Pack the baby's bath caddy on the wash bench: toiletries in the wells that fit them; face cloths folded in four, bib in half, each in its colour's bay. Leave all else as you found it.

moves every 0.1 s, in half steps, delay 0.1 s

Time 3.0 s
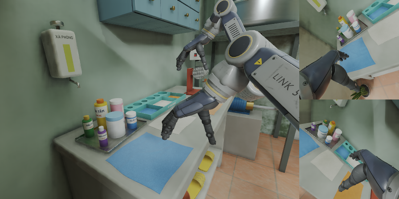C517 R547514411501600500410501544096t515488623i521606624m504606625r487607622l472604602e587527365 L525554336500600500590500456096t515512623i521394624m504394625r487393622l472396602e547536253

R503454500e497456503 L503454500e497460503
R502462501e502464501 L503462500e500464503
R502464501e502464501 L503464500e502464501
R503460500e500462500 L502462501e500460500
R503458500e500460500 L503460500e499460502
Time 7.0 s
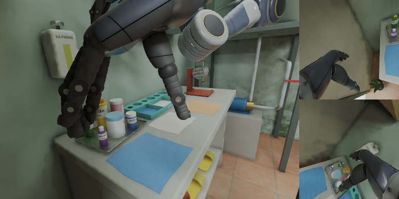C517 R477478365500600500400500494096t515488623i521606624m504606625r487607622l472604602e534491345 L496518289500600500600500506096t515512623i521394624m504394625r487393622l472396602e556500228

hold
hold
hold
hold
Ri501500500r500487501l500497502
Ri502500500m501500500r500460494l502476507
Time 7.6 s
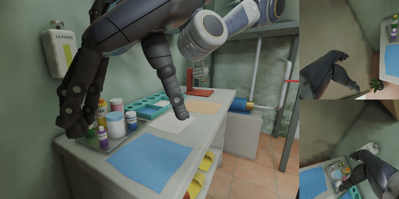C517 R477478365501600500400501494096t515488623i521606624m504606625r487607622l472604602e534491345 L496518289500600500600500506096t515512623i521394624m504394625r487393622l472396602e555500228

Ri502500500m502500500r502440468l506444494
Rr503451451l507440465
Rr503477455l504464454
Rl501493468
Rr500500492l500501487
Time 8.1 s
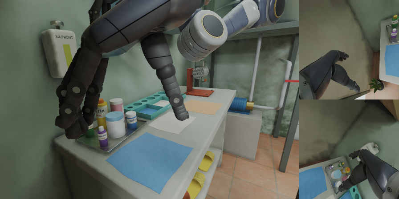C517 R477478365501600500400501494096t515488623i523606624m506606625r490540571l478537568e534491345 L496518289500600500600500506096t515512623i521394624m504394625r487393622l472396602e555500228

R502500501t500501501i500497501m500498500r500501497l501501495
R492516501500498500500t500510501i500487501m500490500e508506491
R476538500500494500500t500512501i500486501m500488500r500500499e513510485
R462562498500492500500t500515501i501489500m500488500e514526493
R453580496500490500500t500513500i501490500m500488500
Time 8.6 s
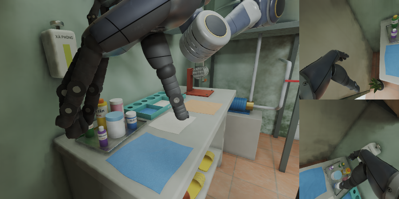C517 R474483365501600500400501492084t515497624i523593626m506597625r490540566l479539560e536492344 L496518289500600500600500506096t515512623i521394624m504394625r487393622l472396602e555500228

R449586498499488502500t500513500i500489500m500488500
R449586503499488502500t500511500i500489500m501488500
R452588503499488502500t500505500i500496500m501495500
R456592499500490503500t500503500i500497500m500495500
R466596499500492503500t500503500i500497500l500500499
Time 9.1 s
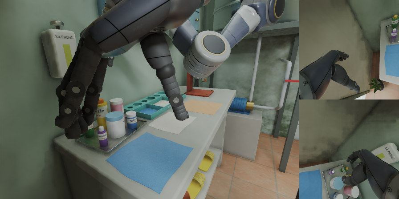C517 R460506364501600500402501481050t515514624i524579626m507580625r490540566l479539560e538503348 L495518289500600500600500506096t515512623i521394624m504394625r487393622l472396602e555500228

R479602503t500499500i500499500m500499500
R492604506t500501500m500499500
R500606506
R503602505
R506594505500498500500
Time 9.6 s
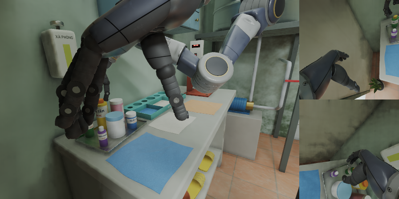C517 R454535364501600500403501478047t515516624i524578626m506578625r490540566l479539559e545517352 L495518289500600500600500506096t515512623i521394624m504394625r487393622l472396602e555500228

R506574502
R503550503
R502526501
hold
hold
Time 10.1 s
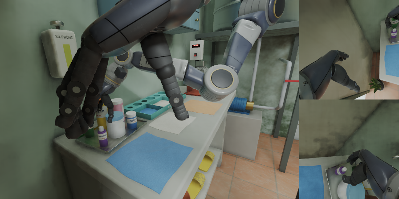C517 R455553365501600500403501477046t515516624i524578626m506577625r490540566l479539559e551524355 L495518289500600500600500506096t515512623i521394624m504394625r487393622l472396602e555500228

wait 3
R504498501
hold
R503498503
hold
R502498501
R502502501
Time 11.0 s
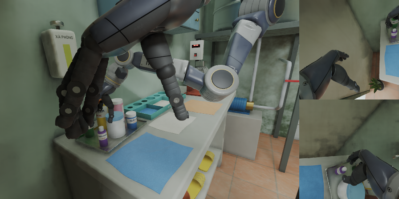C517 R455553365501600500403501477046t515516624i524578626m506577625r490540566l479539559e551524355 L496518289500600500600500506096t515512623i521394624m504394625r487393622l472396602e555500228

R503518500
R503532500
R503534500e508504499
R502530501
R501524498
